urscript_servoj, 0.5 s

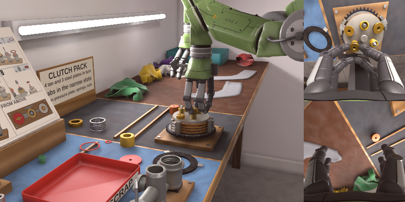R joints 23 -30 77 64 124 143 50, 415 -337 141, 0 0 -100, 63 78 0, 126, tips 18 -74 147, 18 74 146, -18 74 146, -18 -74 147. L joints -40 -40 85 55 44 -125 159, 343 -25 103, 0 0 -100, -26 -97 0, 17, tips 18 16 146, 18 -17 146, -18 -6 142, -18 5 142. Torso joints 788. Base. Camera 247 833 391, 25 -92 -29, -96 -26 -1
servoj([0.3927, -0.5242, 1.3367, 1.1181, 2.1598, 2.4976, 0.8753]) # right
rq_move(0) # right
set_thumb([0.018, -0.074, 0.147]) # right
set_index([0.018, 0.074, 0.146]) # right
set_middle([-0.018, 0.074, 0.146]) # right
set_ring([-0.018, -0.074, 0.147]) # right
servoj([-0.6994, -0.6998, 1.4917, 0.9645, 0.7730, -2.1899, 2.7761]) # left
rq_move(220) # left
set_thumb([0.018, 0.016, 0.146]) # left
set_index([0.018, -0.017, 0.146]) # left
set_middle([-0.018, -0.006, 0.142]) # left
set_ring([-0.018, 0.005, 0.142]) # left
set_torso([0.788])
set_base([0.000, 0.000, 0.0000])

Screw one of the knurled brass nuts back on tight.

servoj([0.3924, -0.5286, 1.3609, 1.1073, 2.1439, 2.5181, 0.8598]) # right
set_middle([-0.018, 0.073, 0.147]) # right
servoj([-0.6503, -0.6288, 1.3672, 1.0889, 0.8414, -2.3024, 1.7370]) # left
rq_move(250) # left
set_thumb([0.018, 0.000, 0.139]) # left
set_index([0.018, 0.004, 0.136]) # left
set_middle([-0.018, 0.006, 0.137]) # left
set_ring([-0.018, -0.007, 0.136]) # left
set_torso([0.782])
set_base([0.000, 0.000, 0.0001])
